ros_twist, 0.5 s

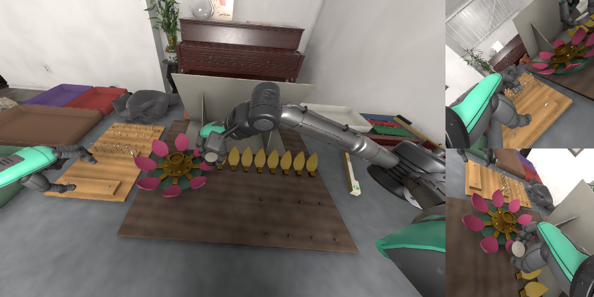R 444 -99 115, 0 0 -100, 86 52 0, 31, tips 15 24 124, 24 71 125, 6 69 125, -10 43 56, -22 42 51. L 491 239 96, 33 -26 -91, -71 57 -42, 58, tips 15 -10 124, 24 -84 125, 6 -83 126, -10 -41 66, -21 -39 60. Base. Camera 172 -27 431, 67 -25 -70, -29 -95 6

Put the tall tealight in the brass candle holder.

right_twist: {linear: {x: 0.057, y: 0.116, z: 0.008}, angular: {x: 0.00, y: 0.00, z: 0.00}}
right_gripper: {position: 0.016}
right_thumb: {thumb_x: 0.000, thumb_y: -0.004, thumb_z: 0.002}
right_index: {index_x: 0.000, index_y: 0.000, index_z: 0.000}
right_middle: {middle_x: 0.000, middle_y: 0.003, middle_z: 0.002}
right_ring: {ring_x: 0.000, ring_y: 0.000, ring_z: 0.000}
right_little: {little_x: 0.000, little_y: 0.000, little_z: 0.000}
left_twist: {linear: {x: 0.000, y: 0.000, z: 0.000}, angular: {x: 0.00, y: 0.00, z: 0.00}}
left_gripper: {position: 0.059}
left_thumb: {thumb_x: 0.000, thumb_y: 0.000, thumb_z: 0.000}
left_index: {index_x: 0.000, index_y: 0.000, index_z: 0.000}
left_middle: {middle_x: 0.000, middle_y: 0.000, middle_z: 0.000}
left_ring: {ring_x: 0.000, ring_y: 0.000, ring_z: 0.000}
left_little: {little_x: 0.000, little_y: 0.000, little_z: 0.000}
cmd_vel: {linear: {x: 0.000, y: 0.000}, angular: {z: 0.000}}
